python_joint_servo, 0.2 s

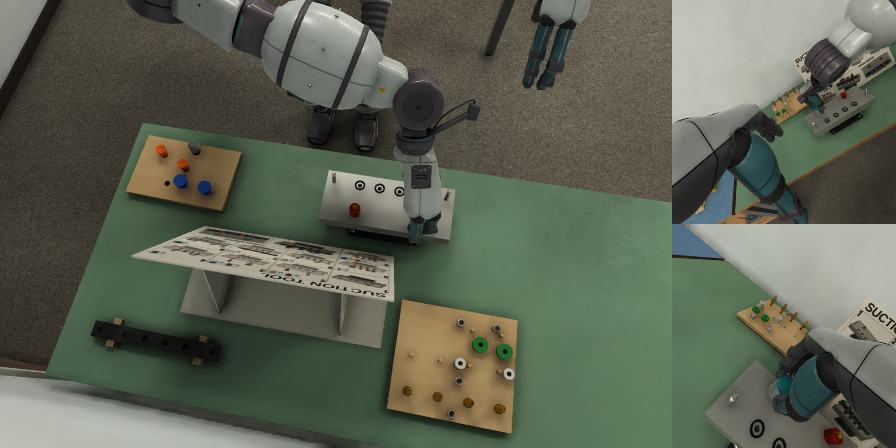R joints 147 -1 -107 88 73 -66 86, 746 299 906, 0 1 -100, 98 19 0, 25, tips 22 34 153, 34 79 155, 9 81 154. L joints 37 81 47 132 91 -102 36, 480 444 1108, 0 0 -100, -100 0 0, 119, tips 21 14 152, 30 -130 154, 6 -130 154. Torso joints 273. Base. Camera 1112 233 1772, -35 -10 -93, -19 98 -3
right.servo_j([2.562, -0.022, -1.872, 1.533, 1.283, -1.158, 1.495])
right.gripper.move(0.025)
right.move_thumb(0.022, 0.034, 0.153)
right.move_index(0.034, 0.079, 0.155)
right.move_middle(0.009, 0.081, 0.154)
left.servo_j([0.639, 1.418, 0.822, 2.297, 1.594, -1.781, 0.625])
left.gripper.move(0.119)
left.move_thumb(0.021, 0.014, 0.152)
left.move_index(0.030, -0.130, 0.154)
left.move_middle(0.006, -0.130, 0.154)
torso.move(0.273)
base.move(0.000, 0.000, 0.000)

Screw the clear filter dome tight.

right.servo_j([2.529, -0.055, -1.825, 1.499, 1.256, -1.315, 1.619])
right.gripper.move(0.011)
right.move_thumb(0.023, 0.050, 0.149)
right.move_index(0.033, 0.071, 0.153)
right.move_middle(0.008, 0.074, 0.151)
left.servo_j([0.643, 1.422, 0.824, 2.294, 1.599, -1.781, 0.626])
torso.move(0.270)
